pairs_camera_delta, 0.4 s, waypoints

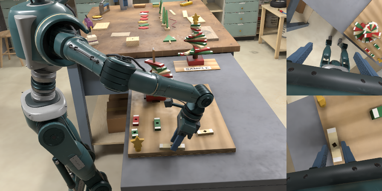R 110 169 1096, -37 80 47, 8 -47 88, 36. L -107 -438 1444, 7 88 46, 44 39 -81, 110. Base. Camera 708, -7 -88 -47

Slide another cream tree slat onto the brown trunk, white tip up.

R: position x=+1 y=+4 z=+3 rotation rx=+0.1 ry=+0.5 rz=+0.1 grip=-20 | L: position x=+0 y=+0 z=+0
